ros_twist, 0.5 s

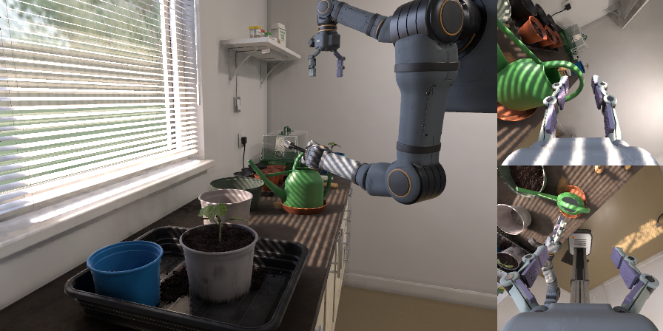R 625 15 498, 0 0 -100, 0 -100 0, 106. L 607 98 236, 88 -47 -8, -11 -36 93, 42. Camera -396 807 425, 89 -42 -19, -43 -90 -1

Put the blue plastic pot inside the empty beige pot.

right_twist: {linear: {x: -0.001, y: 0.000, z: 0.000}, angular: {x: 0.00, y: 0.00, z: 0.00}}
right_gripper: {position: 0.106}
left_twist: {linear: {x: -0.027, y: 0.157, z: 0.062}, angular: {x: 0.17, y: -0.26, z: 0.48}}
left_gripper: {position: 0.042}
